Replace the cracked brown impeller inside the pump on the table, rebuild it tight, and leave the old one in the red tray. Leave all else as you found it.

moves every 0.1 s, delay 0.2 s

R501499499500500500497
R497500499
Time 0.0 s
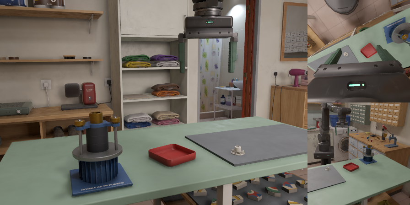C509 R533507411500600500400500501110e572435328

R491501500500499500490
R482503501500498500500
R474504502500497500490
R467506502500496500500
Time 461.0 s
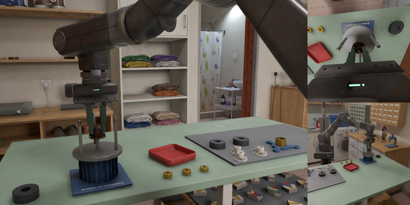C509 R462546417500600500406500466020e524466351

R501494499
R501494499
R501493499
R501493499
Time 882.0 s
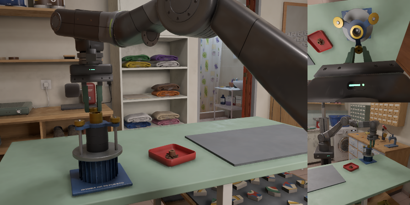C509 R457534429500600500406500466023e519477359

R501503498
R501501498
R501501498
R501502498
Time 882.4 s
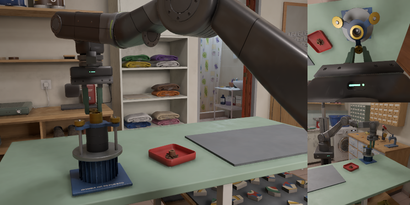C509 R457536429500600500406500466023e519477359

R501498499
hold
hold
R501499498
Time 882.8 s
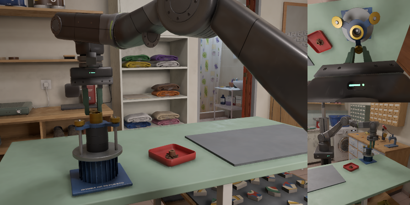C509 R457536429500600500406500466023e519478359

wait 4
R501500498
hold
hold
R501500498
R501501498
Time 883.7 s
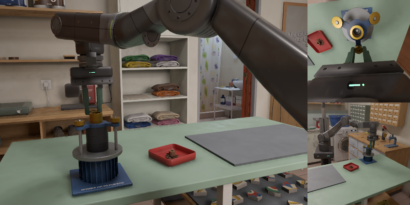C509 R457536429500600501406500466023e519477359

R501502498
R501502498
R501501498
R501499498
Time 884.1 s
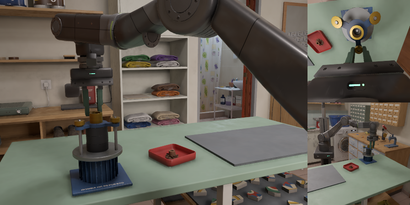C509 R457537430500600501406500466023e519477359

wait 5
R501499497500503500500
R501499497500510500500
R501500498499516500500
R501500498499518500500
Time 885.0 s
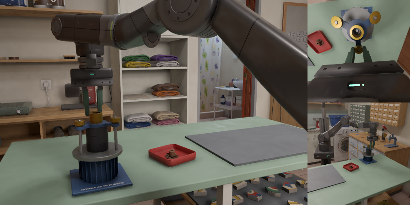C509 R457537430500600501405500470023e519477359

R501500498500519500500
R501500497500519500500
R501500497500519500500
R501500497500519500500
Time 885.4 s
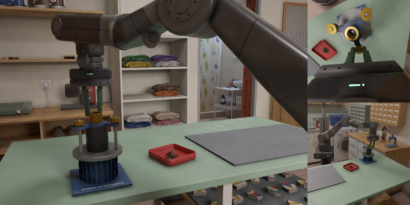C509 R457537430500600500400500497023e519477359

R501500497500518500500
R501500497500518500500
R501500497500519500500
R501500497500519500500
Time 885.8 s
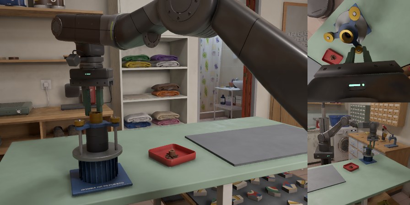C509 R458537430500600501403500525023e519477359

R501500497500519500500
R500500497500519500500
R501500497500518501500
R501500497500518501500
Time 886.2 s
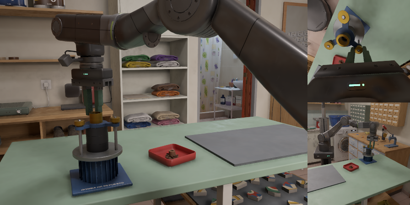C509 R458537430500600501415500552023e519477359

R501500497500519500500
R500500498499519500500
R500500497499518500500
R500500497500518500500
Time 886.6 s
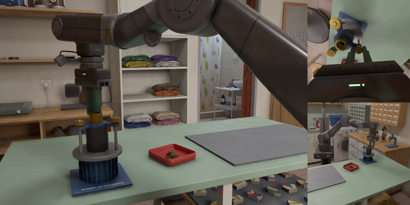C509 R458537429500600501433500574023e519477359

R500500497500519500500
R500500497500519500500
R500500497500519500500
R500500497500519500500
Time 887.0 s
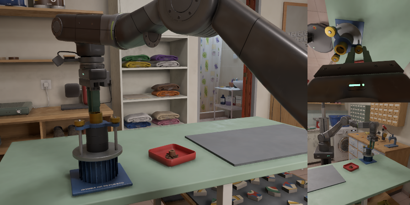C509 R458537429500600500456500590023e519477359

R500500497500518500500
R500500498500518500500
R500500498500519500500
R500500498500519501500
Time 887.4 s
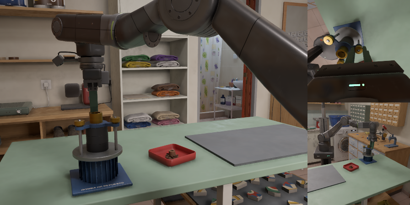C509 R458537429501600500483500599023e519477359

R500500498500518501500
R500500498500518500500
R500500498500516500500
R500500498500509500500
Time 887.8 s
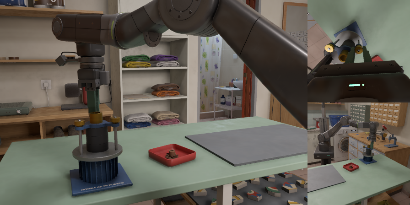C509 R458537429500600500508500600023e519477359

hold
hold
R501499499
hold
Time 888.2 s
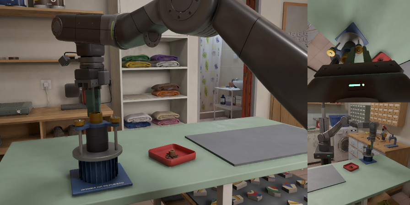C509 R458537429501600500523500597023e519477359

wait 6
R501499499500500500514
R501499499500500500510
hold
hold
hold
R501499498500495500500
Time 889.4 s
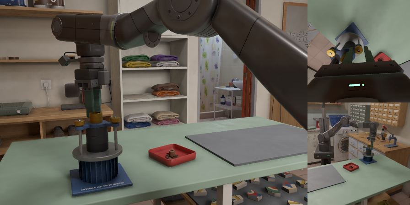C509 R458537429501600500523500597033e519477359

R500500498500488500500
R500500498500474501500
R501500499500461501500
R501499499500455500500
